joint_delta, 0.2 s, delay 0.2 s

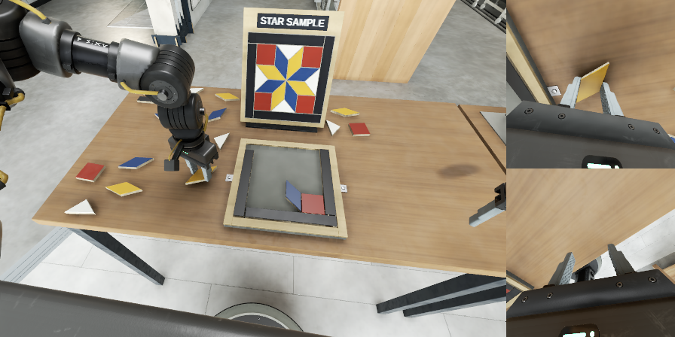R joints 128 70 -128 126 -81 9 -14, 380 -451 86, 0 1 -100, -39 -92 0, 62. L joints 105 28 -115 114 -68 4 151, 477 204 24, 1 0 -100, 38 93 0, 37. Torso joints 680. Base. Head 8 52. Camera 125 10 523, 61 9 -79, 14 -99 0

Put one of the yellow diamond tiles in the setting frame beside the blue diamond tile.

L505500503503497505503496 B500500500
